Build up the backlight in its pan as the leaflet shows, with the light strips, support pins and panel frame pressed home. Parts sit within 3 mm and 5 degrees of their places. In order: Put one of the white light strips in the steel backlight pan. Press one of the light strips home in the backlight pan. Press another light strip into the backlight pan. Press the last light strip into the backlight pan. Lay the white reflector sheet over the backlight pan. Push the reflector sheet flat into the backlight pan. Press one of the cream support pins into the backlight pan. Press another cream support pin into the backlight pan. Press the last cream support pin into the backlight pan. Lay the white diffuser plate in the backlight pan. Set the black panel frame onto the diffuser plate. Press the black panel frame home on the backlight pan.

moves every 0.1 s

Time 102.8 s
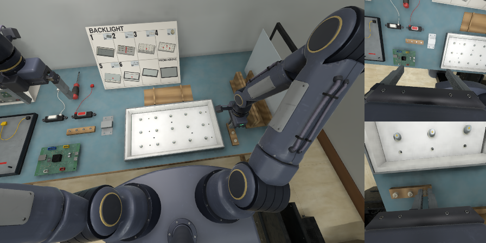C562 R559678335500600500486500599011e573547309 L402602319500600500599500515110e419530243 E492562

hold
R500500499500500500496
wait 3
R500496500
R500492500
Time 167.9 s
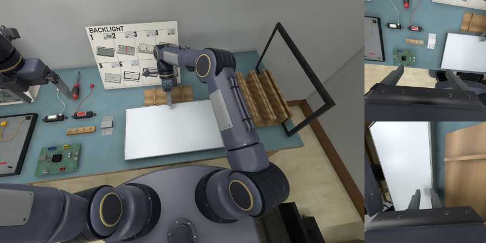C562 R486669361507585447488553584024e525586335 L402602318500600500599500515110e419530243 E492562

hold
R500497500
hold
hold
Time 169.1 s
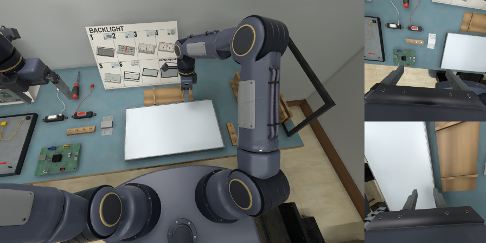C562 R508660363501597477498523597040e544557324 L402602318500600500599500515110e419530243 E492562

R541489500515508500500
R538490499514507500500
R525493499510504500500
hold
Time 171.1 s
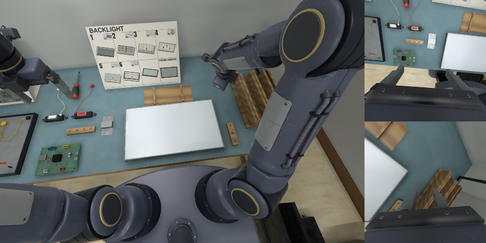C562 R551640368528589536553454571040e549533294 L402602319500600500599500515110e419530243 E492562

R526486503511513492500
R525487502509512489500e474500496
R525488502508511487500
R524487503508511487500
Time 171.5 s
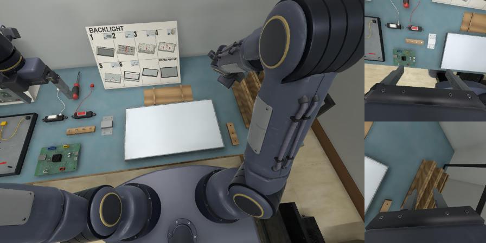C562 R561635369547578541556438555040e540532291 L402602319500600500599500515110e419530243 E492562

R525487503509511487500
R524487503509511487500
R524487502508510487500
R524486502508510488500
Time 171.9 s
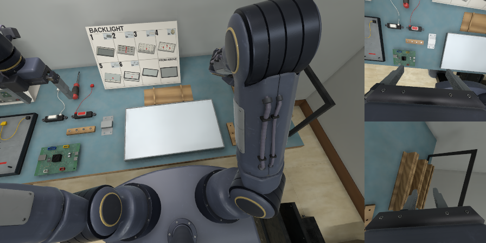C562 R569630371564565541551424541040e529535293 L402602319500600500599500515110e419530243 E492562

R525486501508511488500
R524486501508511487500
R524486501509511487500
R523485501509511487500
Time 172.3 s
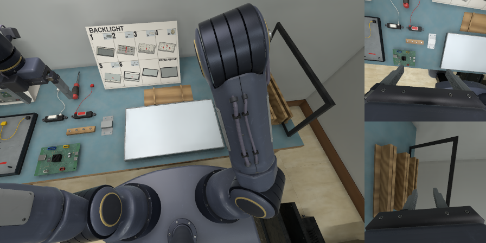C562 R580624371582546536540411521040e519541297 L402602319500600500599500515110e419530243 E492562

R523485501509510487500
R522487501508510488500
R514492500505506493500
R506496499502503497500
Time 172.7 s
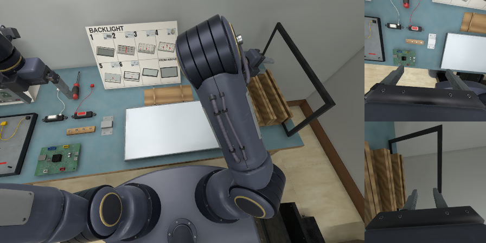C562 R587620372590531529530405509040e512547302 L402602319500600500599500515110e419530243 E492562

hold
hold
R509497500501503496500
R518494501502506491500
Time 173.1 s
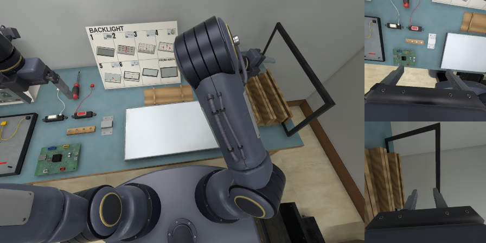C562 R589619372593527527526404507040e512548304 L402602319500600500599500515110e419530243 E492562

R523493501503507488500
R522492501503507488500
R521492500503507488500
R521492500503507489500
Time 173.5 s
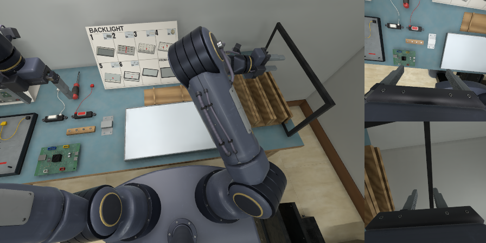C562 R598616373598510518509400502040e508558312 L402602319500600500599500515110e419530243 E492562

R520494501502505491500
R520496501501503494500
R519497501500501496500
R518497501500501497500
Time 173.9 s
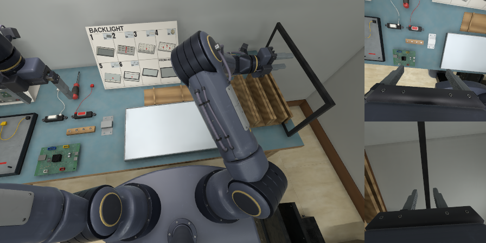C562 R606614374599501514501400500040e509564317 L402602319500600500599500515110e419530243 E492562

R511498501
hold
R500499499
hold
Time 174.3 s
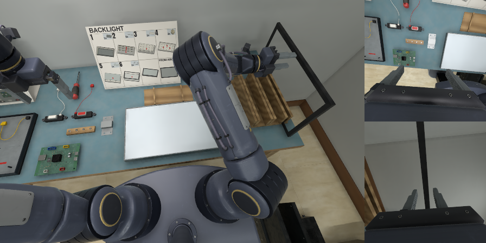C562 R607614374599500513500400500040e510565319 L402602319500600500599500515110e419530243 E492562

R502500499501500500490
R507500500
R513499501500500500500
R516498501
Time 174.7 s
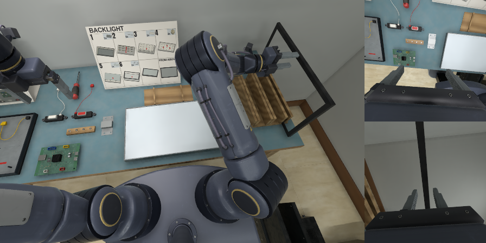C562 R611614375599500513500400500038e511566320 L402602319500600500599500515110e419530243 E492562

R516499501
R515499501
R513499501
R508499500
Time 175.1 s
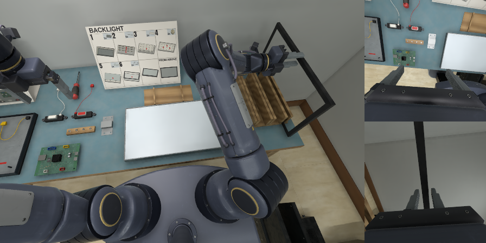C562 R616614375599500513500400500030e515566322 L402602319500600500599500515110e419530243 E492562

hold
hold
R500500499500500500470
hold
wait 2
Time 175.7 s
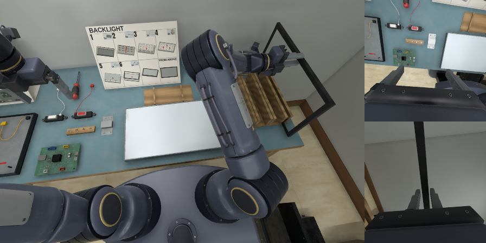C562 R616614375599500513500400500018e515567323 L402602319500600500599500515110e419530243 E492562

hold
hold
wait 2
R501495499
R502489499
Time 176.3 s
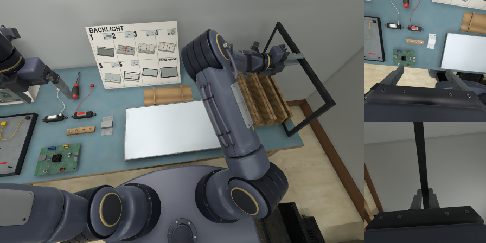C562 R616613375599500513500400500017e515566322 L402602319500600500599500515110e419530243 E492562

R501479499
R501473498
R500470499
R501469499
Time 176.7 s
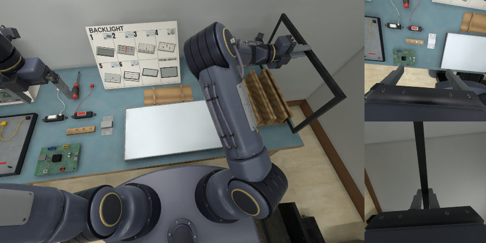C562 R616602375599500513500400500017e516560318 L402602319500600500599500515110e419530243 E492562

R500470499
R501472499
R500482499
hold
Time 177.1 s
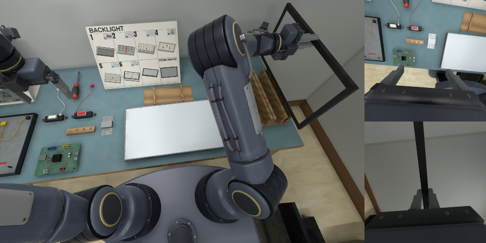C562 R616593376599500513500400500017e518554314 L402602319500600500599500515110e419530243 E492562

hold
R501499499
R499498499
R487496497500499504500
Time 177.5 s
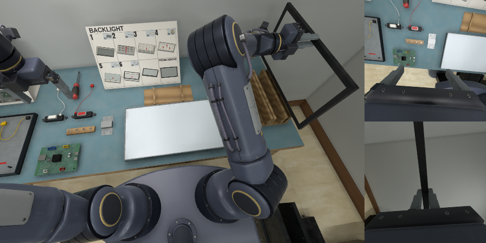C562 R616593375599500513500400500017e518554313 L402602319500600500599500515110e419530243 E492562

R473495496499497508500
R467499495498494510500
R468504497497493511500
R471508498497492511500
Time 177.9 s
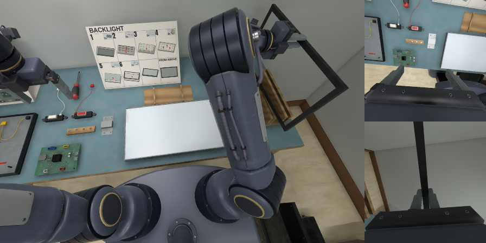C562 R603594374596516521515401505017e517545303 L402602319500600500599500515110e419530243 E492562

R471508498497491512500
R471508497497491512500
R470508496497491512500
R471508496497491512500
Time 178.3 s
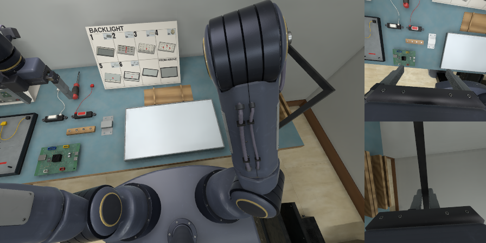C562 R590597373589532532530405512017e521537292 L402602319500600500599500515110e419530243 E492562

R471509497497491512500
R471511498495490510500
R469514498494488509500
R469515498494487509500
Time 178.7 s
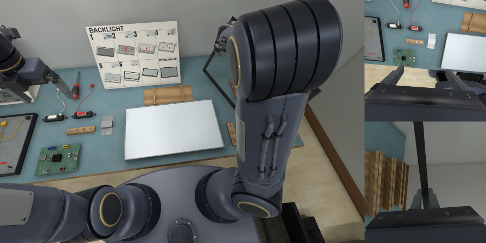C562 R578602373577547542540412524017e528532284 L402602319500600500599500515110e419530243 E492562

R469514498494488509500
R469515497493488509500
R469515497494488509500
R469515497494488509500
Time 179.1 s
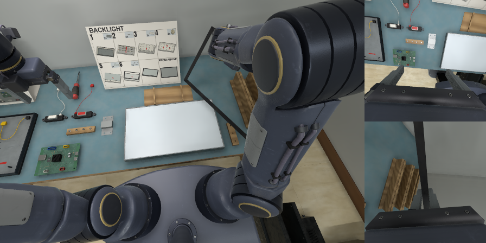C562 R565609372563560550545420539017e534529279 L402602319500600500599500515110e419530243 E492562

R468515497493487509500
R469514497493487509500
R469515496494488509500
R468517496493488508500
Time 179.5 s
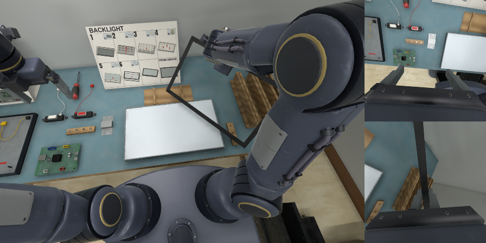C562 R551615371545571553546430555017e540528278 L402602319500600500599500515110e419530243 E492562

R467520497491488506500
R467520497490488505500
R466520496490487505500
R467520495490487506500
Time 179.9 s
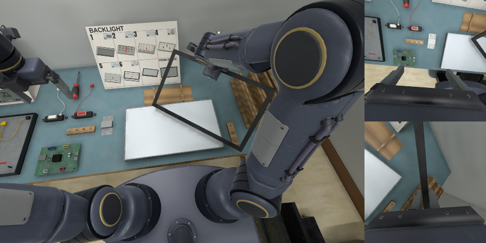C562 R537624370531581550539442571017e541529282 L402602319500600500599500515110e419530243 E492562

R466521495490487506500
R467520496490488506500
R467520496491488505500
R467520495491488505500
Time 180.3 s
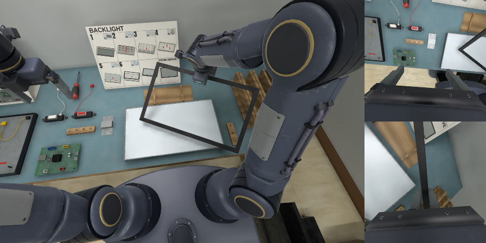C562 R523633369517589542529455585017e541531288 L402602319500600500599500515110e419530243 E492562

R467520494490487505500
R468520494489488504500
R469523495489489503500
R469524495489489502500
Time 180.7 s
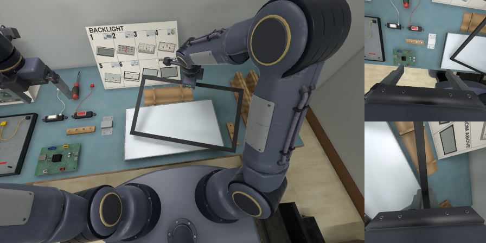C562 R510642367506595530516470594017e539535297 L402602319500600500599500515110e419530243 E492562

R469525495489488501500
R470524495489488501500
R469525495489489501500
R470524495489489502500
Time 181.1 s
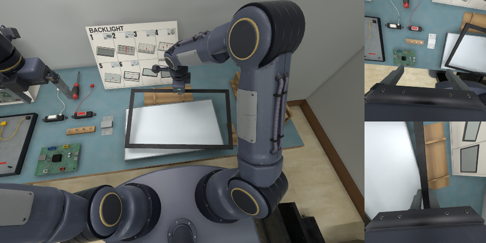C562 R497652365502599515500485599017e535543308 L402602319500600500599500515110e419530243 E492562

R472523494489489502500
R478521495491492501500
R484519496493495500500
R486519496494496500500
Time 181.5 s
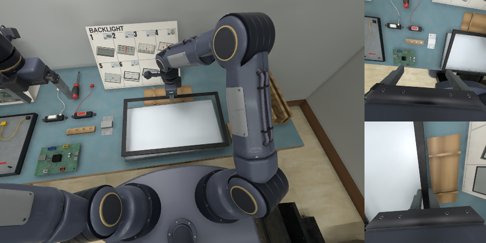C562 R489660364500600504490496599017e530552317 L402602319500600500599500515110e419530243 E492562

R488517497494497499500
R493511498496498500500
hold
R501499499
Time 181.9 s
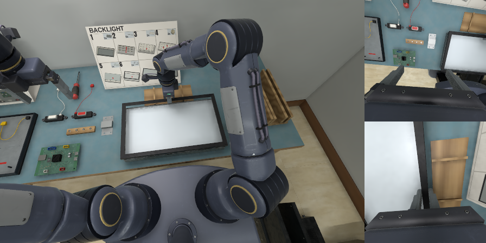C562 R485666363500600499486501599017e528557320 L402602318500600500599500515110e419530243 E492562

hold
hold
hold
R501502499499500499500
R501506499
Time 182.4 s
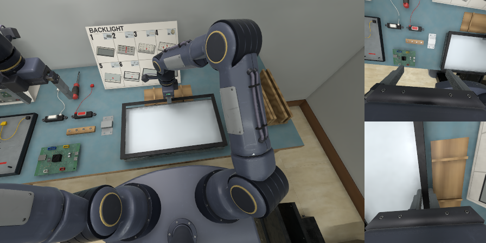C562 R485666363501600498486502599017e527557321 L402602319500600500599500515110e419530243 E492562

R501508499
R501508500499500500500
R501508499
R501507499
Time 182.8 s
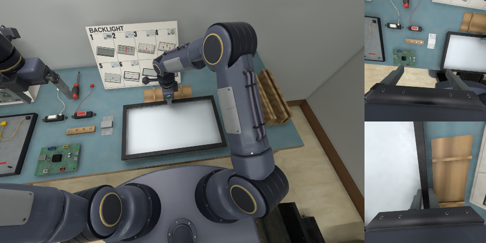C562 R485670363501600498486503599017e526559322 L402602319500600500599500515110e419530243 E492562

R501504499
hold
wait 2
R501500499
hold
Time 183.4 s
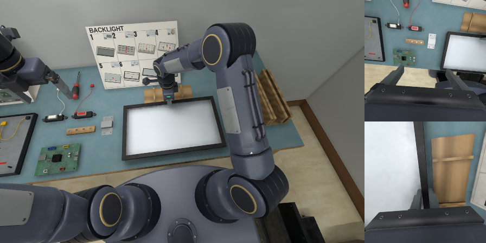C562 R485671363501600498486502599017e526560322 L402602318500600500599500515110e419530243 E492562

R501501499
R502501499
R502502499
R501502499
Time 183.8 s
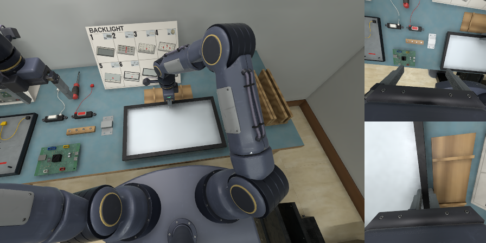C562 R486672363501600498486502599017e526560323 L402602319500600500599500515110e419530243 E492562

hold
R501501499
hold
hold
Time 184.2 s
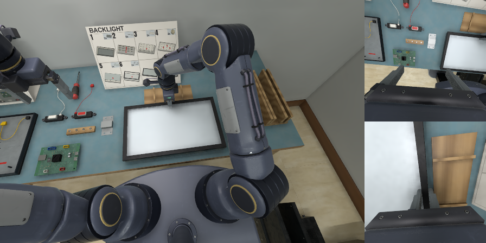C562 R486673363501600498486502599017e526561323 L402602318500600500599500515110e419530243 E492562

hold
R501500499
R501501499
R501502499
R501501499
